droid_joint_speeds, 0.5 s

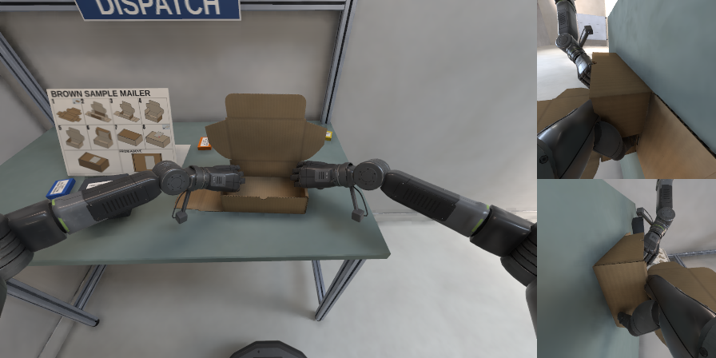R joints 64 48 -73 95 94 -29 -75, 562 -116 30, 66 18 -73, -8 98 16, 5, tips 16 36 123, 20 55 124, 4 56 123, -12 57 121, -28 59 109. L joints 70 45 -83 94 86 -24 -75, 574 100 20, 74 -13 -66, 16 99 -2, 0, tips 16 -33 122, 21 -47 124, 5 -45 122, -12 -45 120, -28 -49 109. Torso joints 293. Base. Head -1 42. Camera 89 -2 507, 72 -1 -70, -1 -100 0

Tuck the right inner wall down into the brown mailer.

[-0.08, -0.02, 0.08, -0.08, 0.28, -0.02, -0.33, 1.00, -0.001, -0.018, 0.009, 0.000, 0.010, 0.005, -0.001, 0.006, 0.002, 0.000, 0.003, 0.000, 0.000, 0.000, 0.000, 0.00, -0.01, 0.00, -0.01, 0.01, 0.00, -0.01, 1.00, 0.000, 0.000, 0.000, 0.000, 0.000, 0.000, 0.000, 0.000, 0.000, 0.000, 0.000, 0.000, 0.000, 0.000, 0.000, 0.000, 0.000, 0.000, 0.002, 0.00, 0.00]
